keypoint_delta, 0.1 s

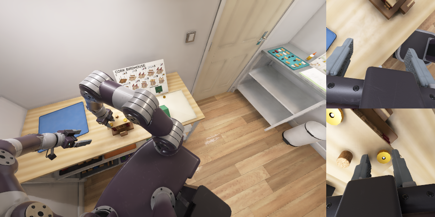R -361 744 335, 0 100 0, -24 0 -97, 40. L -471 679 217, 28 88 39, 81 0 -58, 94. Base. Head -52 59. Camera 888, 0 85 52, 100 0 0

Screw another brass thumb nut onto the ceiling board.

R522476527487500502515500498 L501500500499499499499499499 B500500500
